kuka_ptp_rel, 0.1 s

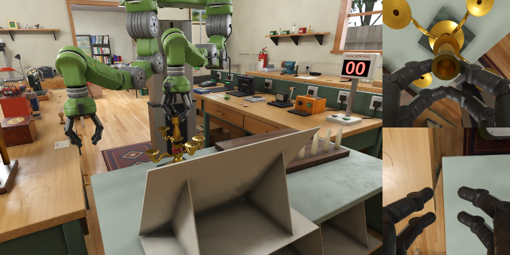R joints 47 -13 74 51 120 148 -17, 371 -509 1030, 0 0 -100, 0 100 0, 29, tips 18 -23 147, 18 22 147, -18 22 147, -18 -22 147. L joints -49 17 72 18 49 -134 142, 426 -196 1077, 1 0 -100, -73 -69 0, 22, tips 18 18 146, 18 -20 146, -18 -5 142, -18 6 141. Torso joints 819. Base. Camera 1176 -513 1321, -85 42 -33, 45 89 -2

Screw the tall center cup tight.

R: PTP_REL {A1 0.01, A2 0.06, A3 -0.05, A4 -0.03, A5 0.02, A6 -0.03, A7 0.01}
R: GRIP(29.6)
L: PTP_REL {A1 0.02, A2 0.37, A3 -0.41, A4 -0.05, A5 0.09, A6 -0.16, A7 -0.88}
L: GRIP(5.9)
L: SET_thumb({thumb_x -0.1, thumb_y 0.8, thumb_z 1.2})
L: SET_index({index_x 0.0, index_y -1.7, index_z 1.5})
L: SET_middle({middle_x 0.0, middle_y -2.4, middle_z 4.0})
L: SET_ring({ring_x 0.0, ring_y 3.2, ring_z 5.0})
